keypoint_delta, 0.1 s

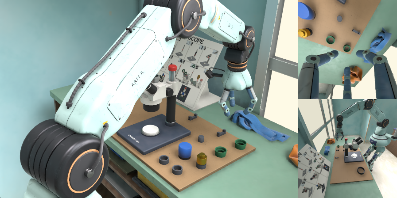R 291 538 1017, 10 99 8, 83 -13 54, 53, tips 0 -35 147, 30 17 147, -30 17 147. Base. Camera 701, 0 44 90, 100 -1 0

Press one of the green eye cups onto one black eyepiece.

R522549505486498488494505495t500500500i500500500m499501500 B500500500
